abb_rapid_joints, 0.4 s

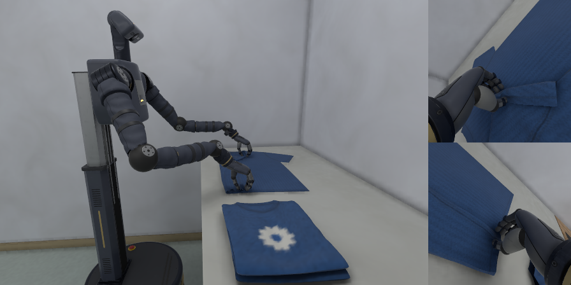R joints 27 32 -49 92 10 -57 50, 576 -180 23, 9 0 -100, 100 1 9, 19, tips 15 29 124, 21 64 125, 4 63 125, -12 63 122, -28 65 109. L joints 33 20 -11 56 42 -50 -30, 677 303 23, 9 -3 -100, -94 33 -9, 20, tips 15 -29 125, 21 -65 125, 4 -62 125, -12 -63 121, -28 -64 109. Torso joints 803. Base. Camera 408 -1102 447, 5 97 -23, 100 -5 -2
T_ROB_R: MoveAbsJ [27.1,32.5,-49.2,91.9,9.8,-57.2,50.4], vmax, fine, tool0;
T_ROB_R: g_MoveTo 19.3;
T_ROB_R: Set_thumb [15.1,29.2,124.4];
T_ROB_R: Set_index [20.9,64.2,125.1];
T_ROB_R: Set_middle [4.0,62.9,125.1];
T_ROB_R: Set_ring [-12.3,63.3,121.6];
T_ROB_R: Set_little [-28.0,64.7,109.3];
T_ROB_L: MoveAbsJ [33.4,20.2,-10.5,56.2,42.1,-49.7,-29.9], vmax, fine, tool0;
T_ROB_L: g_MoveTo 19.7;
T_ROB_L: Set_thumb [15.0,-29.0,124.5];
T_ROB_L: Set_index [20.7,-65.0,125.0];
T_ROB_L: Set_middle [3.9,-62.3,125.2];
T_ROB_L: Set_ring [-12.4,-63.3,121.5];
T_ROB_L: Set_little [-27.9,-64.0,108.9];
Set_torso [803.4];
Set_base [0.0,0.0,0.0];

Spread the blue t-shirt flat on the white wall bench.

T_ROB_R: MoveAbsJ [28.6,32.2,-49.5,91.0,14.3,-59.8,48.1], vmax, fine, tool0;
T_ROB_R: g_MoveTo 5.6;
T_ROB_R: Set_thumb [15.1,36.6,124.4];
T_ROB_R: Set_index [20.9,57.6,125.2];
T_ROB_R: Set_middle [4.0,54.5,125.2];
T_ROB_R: Set_ring [-12.3,55.0,121.7];
T_ROB_R: Set_little [-27.1,55.4,109.3];
T_ROB_L: MoveAbsJ [35.2,20.1,-11.7,54.6,40.5,-53.0,-28.2], vmax, fine, tool0;
T_ROB_L: g_MoveTo 5.2;
T_ROB_L: Set_thumb [15.2,-36.9,124.6];
T_ROB_L: Set_index [20.7,-58.2,125.1];
T_ROB_L: Set_middle [3.9,-54.2,125.3];
T_ROB_L: Set_ring [-12.4,-55.0,121.5];
T_ROB_L: Set_little [-27.1,-55.8,108.9];
